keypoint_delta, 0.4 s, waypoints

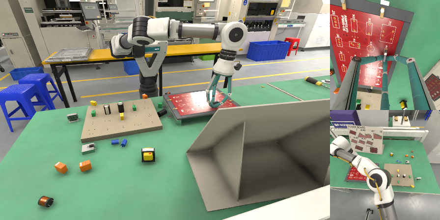R 214 371 643, -12 99 -4, -6 -4 -100, 1, tips 0 -9 198, 4 5 197, -4 2 197. Base. Camera 398, 0 53 85, 100 0 0

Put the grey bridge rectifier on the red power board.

R500505500499500496499500505t500506498i496493498m502500500 B500500500
